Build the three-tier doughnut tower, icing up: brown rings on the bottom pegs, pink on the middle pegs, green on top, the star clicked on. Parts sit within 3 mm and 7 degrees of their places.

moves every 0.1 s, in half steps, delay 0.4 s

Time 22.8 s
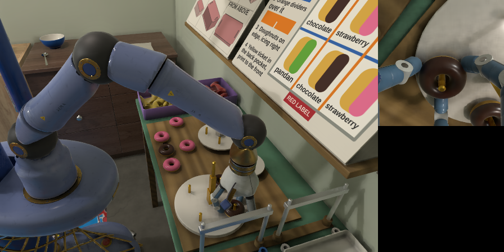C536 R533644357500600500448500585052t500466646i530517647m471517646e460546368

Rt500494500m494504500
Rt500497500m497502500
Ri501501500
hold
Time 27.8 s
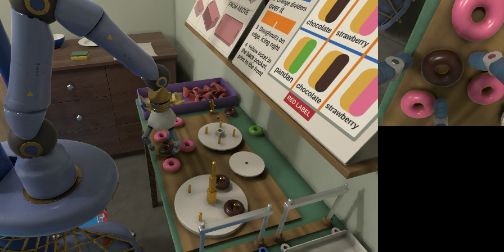C536 R481644420504600501596495528071t500456646i538522647m462522646e427525393

hold
hold
hold
Rt500505500i495497500m505497500
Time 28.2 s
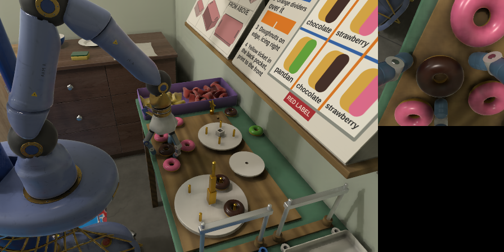C536 R482647421505600501596495528071t500456646i538522647m462522646e430526394

Rt500511500i490495500m509494500
Rt500512500i490494500m510494500
Rt500501500i498499500m502499500
Rt500505499i492496498m508496498
Rt500510497i487492495m513493495
Rt500514496i483490494m518490494
Ri484491494m516491494
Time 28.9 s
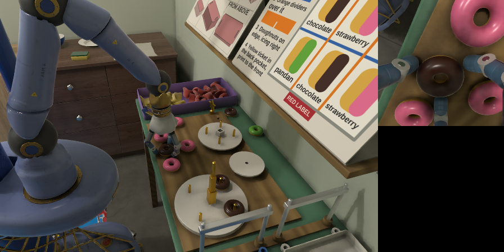C536 R482647421505600501596495528054t500465646i530518647m469517647e430526394

R500496500
R500488500
R501476494
R505462481i484492494
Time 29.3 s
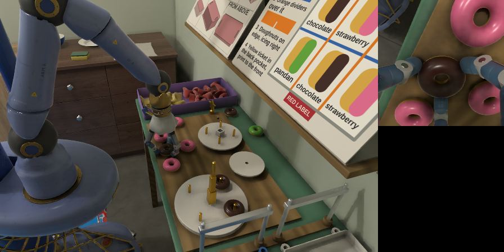C536 R482647421505600501596495528049t500467646i528516646m472516646e430526394

R511458462500498498500
R518462439500496500500
R521470420500496500500
R525476409500496500500
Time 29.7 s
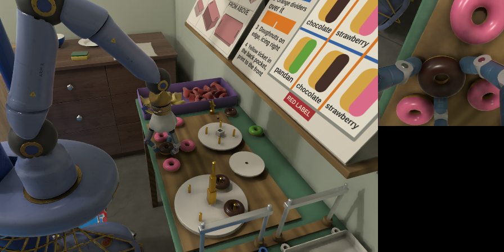C536 R482645420505600501596495528049t500467646i528515646m472516646e428525393

R529478405500496500500
R533482402498496500500
R535486404498496500500
R535488404498496500500
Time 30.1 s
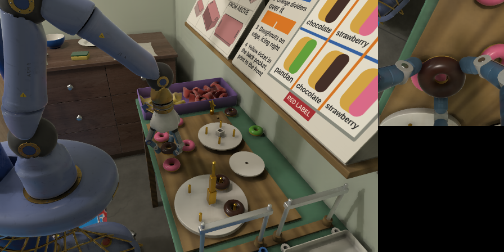C536 R486637408505600502595494530049t500467646i528515646m472516646e422523388

R537488404498496498500i484493494
R537488404500496498500
R539492406500494500500
R542496409498494500500
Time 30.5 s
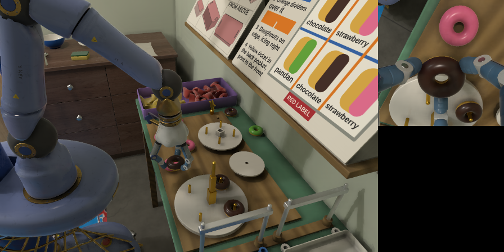C536 R492633387505600502594495534049t500467646i528515646m472516646e423523383

R541504419498496500500
R535514434498496500500
R526520454
R515522476498498498500
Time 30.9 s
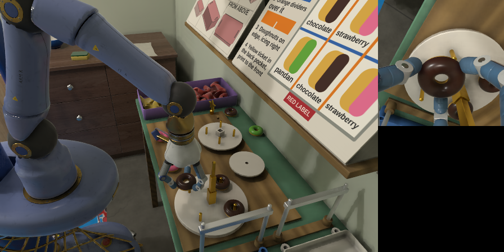C536 R500630366505600503593494537049t500467646i528516646m472516646e430525379

R505516489
hold
R500502500
hold
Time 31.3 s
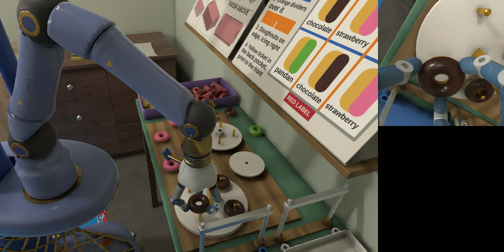C536 R508633352504600502592495540049t500467646i528516646m472516646e439530373

Ri484494495
R500504502500500502500
R500512502501500504500
R502524502501500504500e521512505
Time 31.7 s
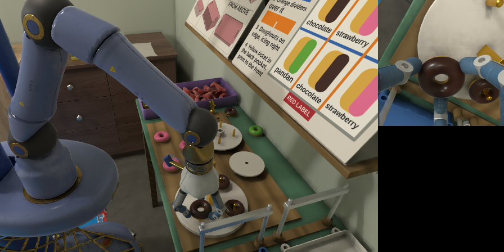C536 R509635350505600501591495541049t500467646i528516646m472516646e441531373

R502532500
R500532498498500502500
R498524498
R500516500500500500500
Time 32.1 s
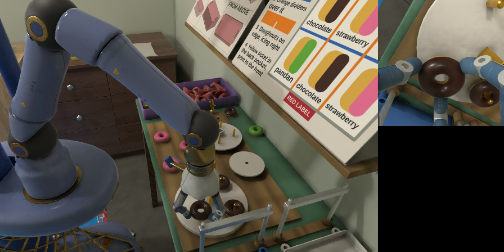C536 R509637351503600502591497540049t500467646i528516646m472516646e442531373

hold
hold
hold
hold
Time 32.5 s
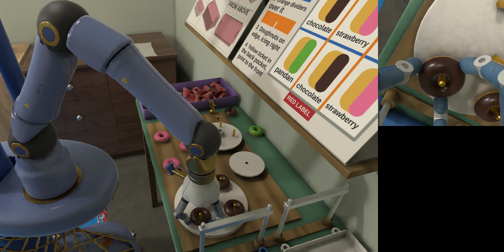C536 R509643351502600501591498541049t500467646i528516646m472516646e446534373

Rt500509497i487495496m512494496
Rt500503499i496498499m504498499
Rt500499500i501500500m499500500
Rt500498500i501500500m499500500
Rt500498500i502501500m499501500
Rt500498500i502501500m499501500
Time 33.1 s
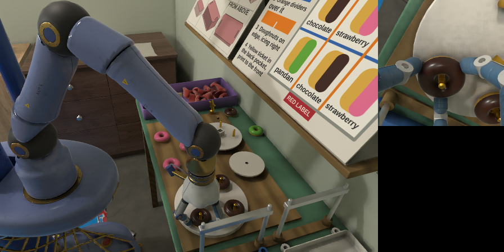C536 R509644351502600501591498541049t500468646i528516646m471516646e446534373

Rt500495500i505504500m495503500
Rt500489500i510506500m491506500
Rt500489500i510506500m490506500
hold
hold
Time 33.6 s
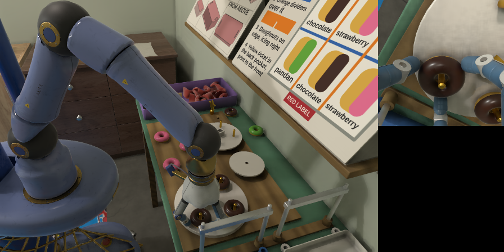C536 R509644351502600501591498541054t500465646i530517646m469517646e446534373

hold
Rt500499501
R500494500
R500486502
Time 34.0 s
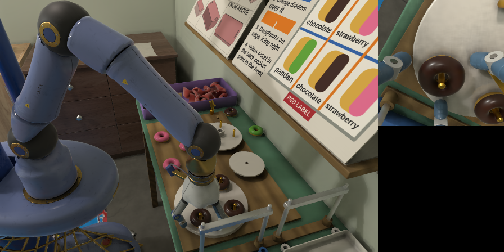C536 R509644351502600501591498541076t500454646i540523646m460523646e446534373

R498470502
R497454505500502500500
R486444518503508495500
R475442536505514493500
R468452559509522491500
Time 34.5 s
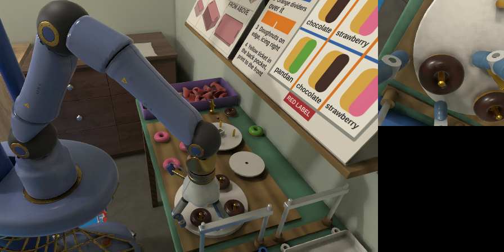C536 R509642351502600501591498541079t500452647i541524646m459524646e446534373

R471466579510528488500
R478478588512532488500
R485486591517534490500
R497492595517534490500
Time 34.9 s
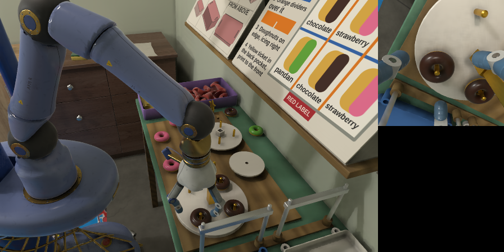C536 R506631355505600503593494535079t500452647i541524646m459524646e437528376

R508494598517532490500
R521496602519530491500
R533496602521530491500
R543500601521530491500
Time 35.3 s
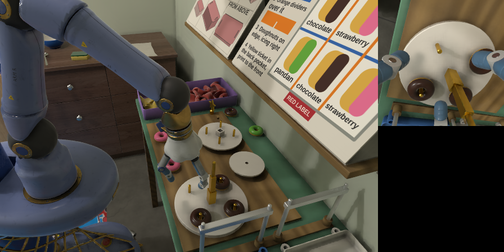C536 R502626373516598509598483512079t500452647i541524646m459524646e423523380

R546500596521528491500
R548502596521526491500
R548502596519524493500
R551504600519524493500
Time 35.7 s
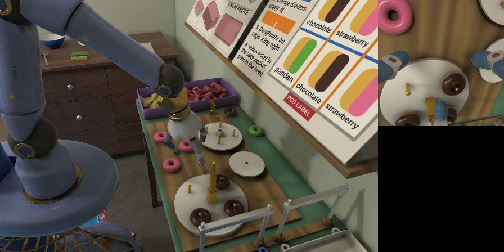C536 R506625396526595517596477486079t500452647i541524646m459524646e421523383

R553506600521524493500
R554508597523524495500
R554508593521522495500
R554510593522522497500
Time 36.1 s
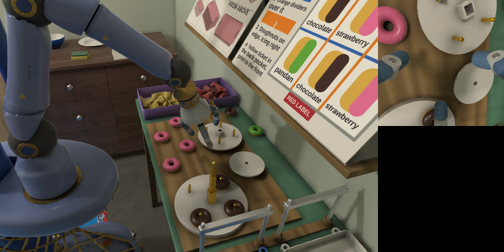C536 R516625417534591524590476463079t500452647i541524646m459524646e427525388

R554514597522522497500
R556522597522520499500
R554528597520520501500
R552534594519520503500
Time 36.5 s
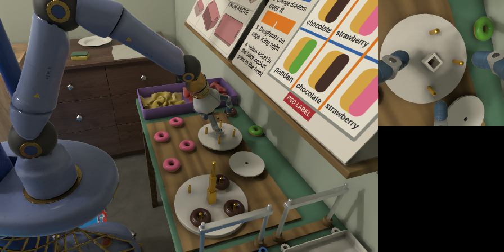C536 R528626438542586530581480444079t500452647i541524646m459524646e437529395

R546538592517516506500
R538536579511512507500
R529528563507508507500
R518518544503504506500
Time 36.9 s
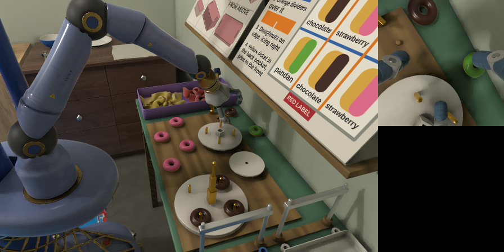C536 R539630459546581536570491430079t500452647i541524646m459524646e447538407

R512512525501502504500
R506506511
hold
hold
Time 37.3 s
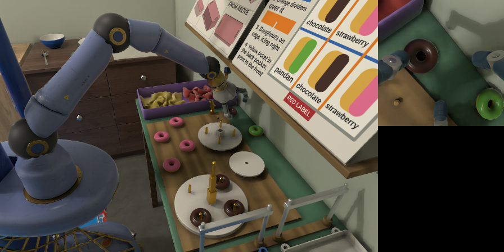C536 R547637476545581538563501423079t500452647i541524646m459524646e454550419

hold
hold
hold
hold
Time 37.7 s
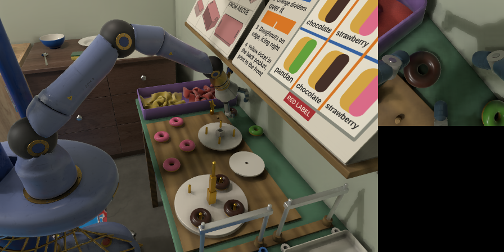C536 R548639480544582538563502422079t500452647i541524646m459524646e456554422

R502498498
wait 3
R501502504498496498500
R501504506493490497500
R501508508490484497500
R499512508487478496500
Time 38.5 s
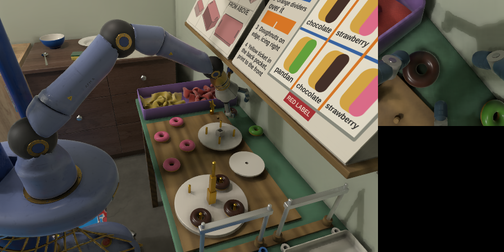C536 R549639480544582538563502422079t500452647i541524646m459524646e456554422

R499514510485474494500
R500514512483470494500
R500516514483470494500
R500516514485470494500
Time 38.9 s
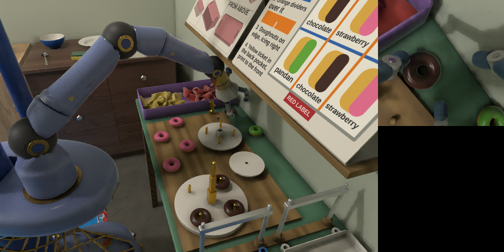C536 R549640481542583537569497428079t500452647i541524646m459524646e457555422

R500514514485468494500
R500514512485470494500
R500512512487474496500
R499508510492480497500
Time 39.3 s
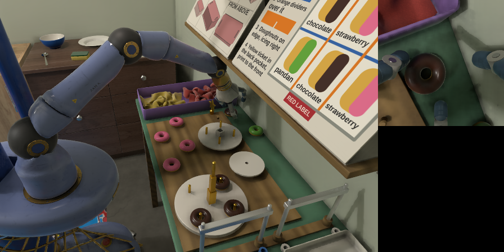C536 R549644484538585535583485446079t500452647i541524646m459524646e459559424

R501508506494486499500
R501504504498490498500
R498502502
hold
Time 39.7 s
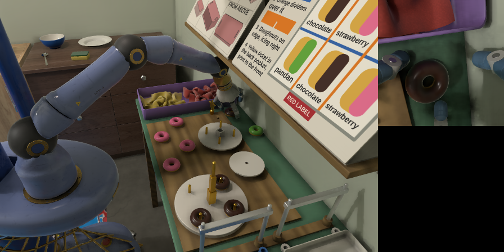C536 R548647486534588534592478467079t500452647i541524646m459524646e462564425

Rt500499500
hold
Rt500502500m509495501
Rt500516500
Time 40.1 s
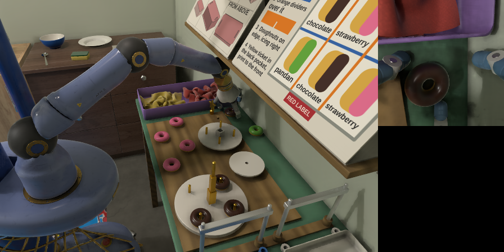C536 R548648487533588535593476473079t500453647i541524646m459524646e463566425

hold
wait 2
Rt500503499m503496499
Rt500502499
hold
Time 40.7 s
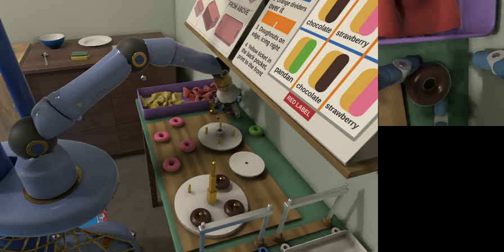C536 R548648487533588534593476473066t500465647i541524646m466521647e463566425

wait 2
R501494496506504501500
R505490491515508504500
R508484483521508505500
R507482477523508505500
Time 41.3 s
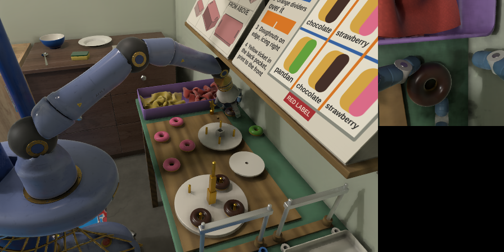C536 R548648487533588534593476472065t500465647i541524646m466521647e463566425

R505478467523508503500
R506478457520506501500
R503478447514502500500
R495478440510500497500
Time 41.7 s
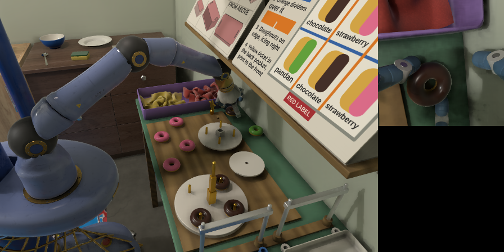C536 R549646486532585541592481466065t500465647i541524646m466521647e464563420

R488474433507498493500
R484470428503498492500
R480466420499498492500
R474464415497496492500
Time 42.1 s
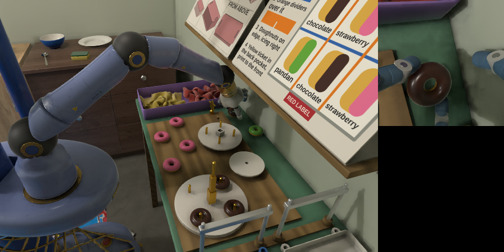C536 R550641477534579551591487460065t500465647i541524646m466521647e466557408

R467462410495496495500
R461462409492498499500
R454466406490498501500
R450472404490498503500e437456469
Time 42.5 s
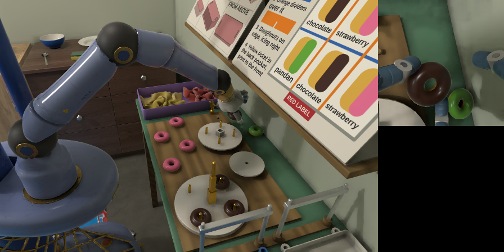C536 R547635461539575553590482460065t500465647i541524646m466521647e462547393

R446480405492498503500e438460475
R442486407490498503500e438464479
R442490407490498503500
R440492408491500505500
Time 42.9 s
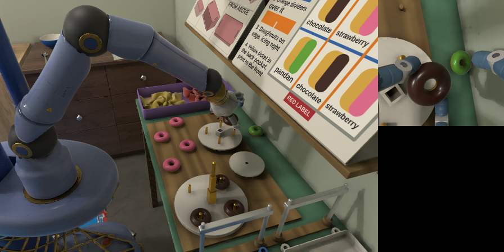C536 R539627442540577550590477463065t500465647i541524646m466521647e451537381

R440496408491500505500
R440498408491498505500
R444502405491498505500
R445504401489498506500
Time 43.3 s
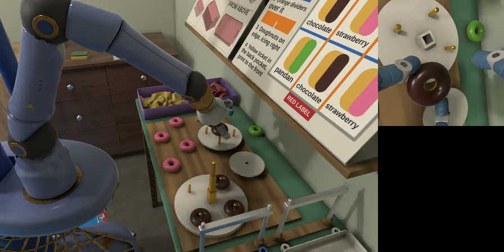C536 R527624421539580546591476465065t500465647i541524646m466521647e437529376

R452510404489496506500
R458518407491496505500
R475528423493498505500
R488536441492498503500
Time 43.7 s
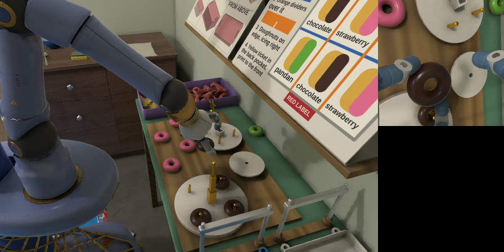C536 R514623401537584541591475467065t500465647i541524646m466521647e425524374

R495534464
R498526484
R499514496
hold
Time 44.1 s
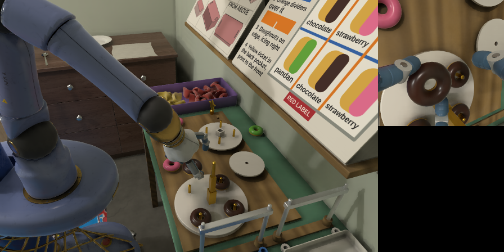C536 R505627382534587536593476471065t500465647i541524646m466521647e421523372

R500500500
hold
R500502500
R496510499
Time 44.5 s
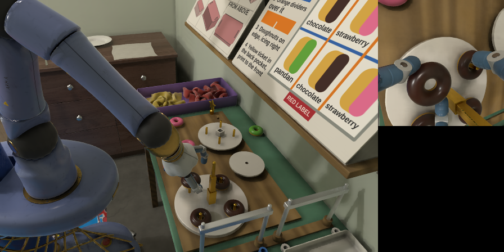C536 R504633377533588534593476472065t500465647i541524646m466521647e424525369

R493520497498500500500
R496528499
R498532500
R500530498
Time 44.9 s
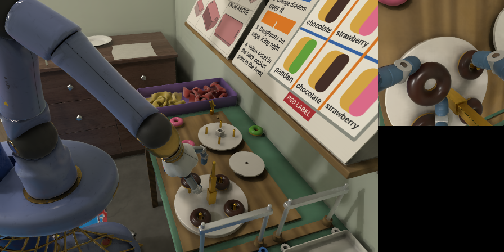C536 R504634377533588534593476472065t500465647i541524646m466521647e425525369

R499524496
R500512498
hold
R498500500
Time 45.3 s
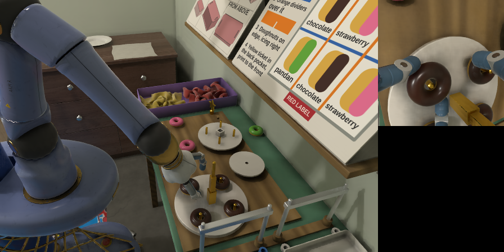C536 R504640377533588534593476472065t500465647i541524646m466521647e427526367

hold
R500500500t500502499m502497499
Rt500501500m501499500
Rt500499500m499500500
Rt500499500i501501500m499501500
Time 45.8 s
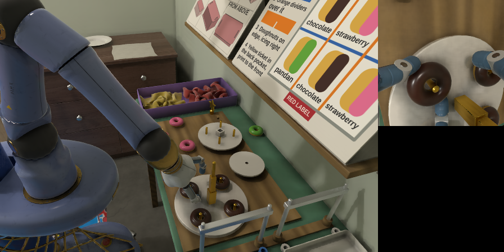C536 R503642376533588533593476472065t500465647i541524646m466521647e429527365

Rt500498500i502501500m498501500
Rt500497500i503502500m497501500
Rt500493500i506503500m494503500
Rt500490500m492503500
Ri502501501m492503500
Ri499500500m493502499
Ri497498500m493501499
Ri496498500m494500500
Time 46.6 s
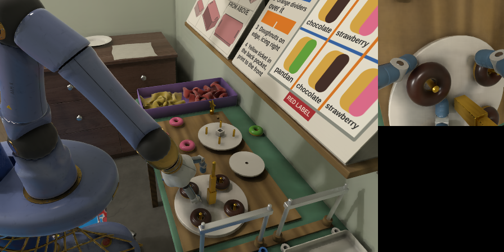C536 R503642376533588533593476472075t500459647i545526646m463523647e429527365

R500500500i496498500
R500494500i496498500m495499501
R500486500
R500476500m499499500
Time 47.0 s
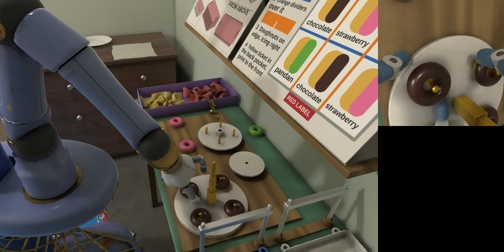C536 R503642376533588533593475472082t500453647i545526646m459525646e429527365

R500474500m504499500
R500484500
R502494500
Rm502500500
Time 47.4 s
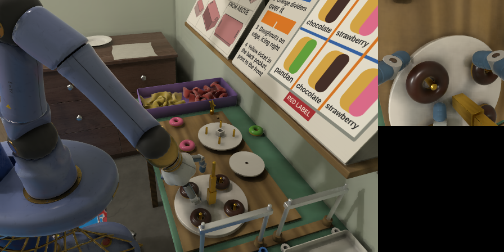C536 R503640376533588533593476472081t500453647i541524646m455524647e428526366

hold
R500498500t500503500i498498500m503499500
R499484510t500509500i493496500m507496500
R501470522500502502500t500512500i490494500m510494500
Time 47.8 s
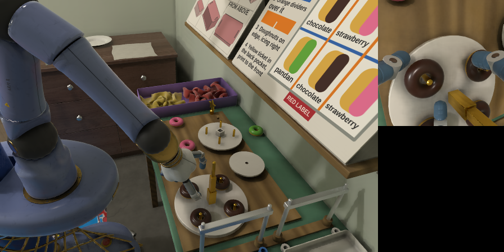C536 R504637376533588533593476472079t500453647i541524646m458523647e426525368

R509468547498504502500t500513499i490494500m510494500
R520472570497504505500t500512499i490494500m511494500
R531478589497506505500t500506500i496498500m506497500
R538482596497508505500t500504500i496498500m505498500
R542488599497508505500m502499499
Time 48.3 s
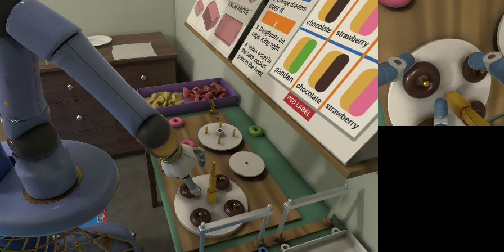C536 R504634378533588533593476472066t500460647i536521647m464521647e424524370

R545492601497508505500t500506498i492495497m508495497
R546494598497508505500t500501500i499500500m500499500
R549494600497508505500t500504499i495497499m505497499
R546496598497508505500t500498501i501501501m498501501
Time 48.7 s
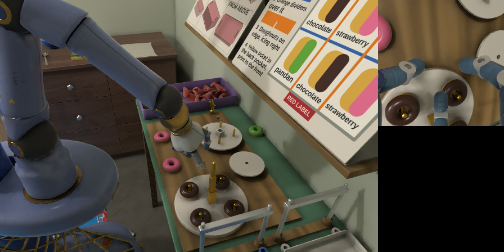C536 R510629396531590529592478468046t500471647i528516647m473516647e425524376

R544500593496508503500m499501501
R536508580498508502500i502501501
R529514564498506502500
R520520540
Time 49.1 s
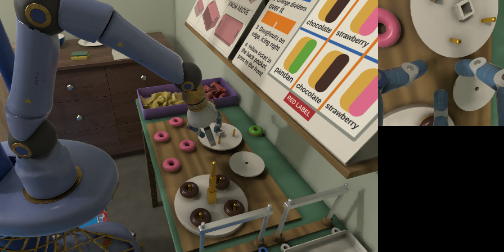C536 R520628417529593524591481464038t500474646i524514646m477513646e435527383

R511520519
R505512505
hold
hold
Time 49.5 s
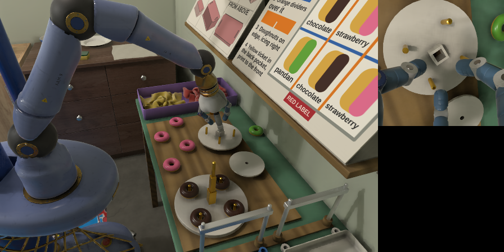C536 R528629435527594520590483459039t500472646i524514646m476514646e445533393

hold
R500510500
R502522502500502500500
R505530503
